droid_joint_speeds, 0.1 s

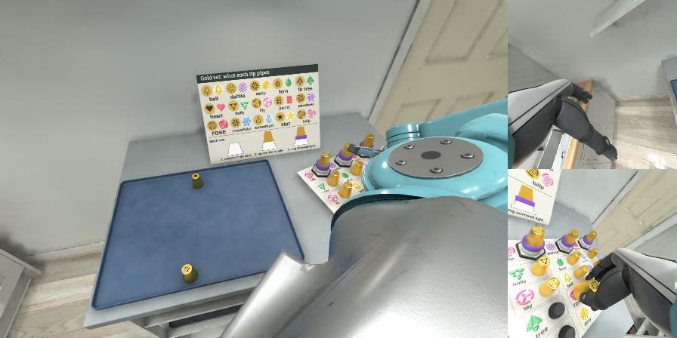R joints 68 134 -111 133 28 -57 119, 101 -599 934, 0 0 -100, 5 -100 0, 23, tips 14 26 124, 21 64 125, 4 64 125. L joints 123 25 -53 64 66 -116 31, 520 226 1426, 0 0 -100, -100 0 0, 96, tips 15 12 123, 21 -106 124, 4 -106 125. Torso joints 347. Base. Head -52 46. Camera 104 -63 1404, 43 -55 -72, -79 -62 0

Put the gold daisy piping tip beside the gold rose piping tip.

[-0.27, 0.29, -0.17, -0.27, -0.03, 0.57, 0.16, 0.91, 0.000, 0.000, 0.000, 0.000, 0.000, 0.000, 0.000, 0.000, 0.000, -0.01, 0.00, -0.01, -0.01, -0.01, 0.01, -0.01, 0.00, 0.000, 0.000, 0.000, 0.000, 0.000, 0.000, 0.000, 0.000, 0.000, 0.003, 0.000, 0.000, 0.00, 0.00, 0.00]
